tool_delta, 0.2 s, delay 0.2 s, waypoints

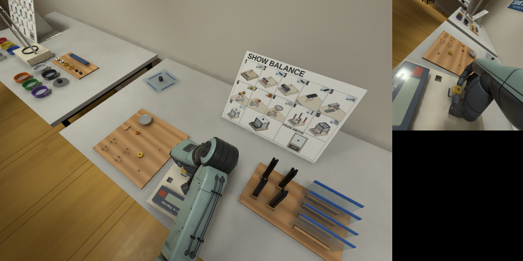R -54 608 292, 0 100 -1, -66 1 75, 14, tips 21 33 129, 25 79 131, 8 53 89, -13 49 79. Base. Camera 661, -2 79 61, 100 3 0

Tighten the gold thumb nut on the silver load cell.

R500500500500500500491t486506500i512492500m500500499r500500499 B500500500
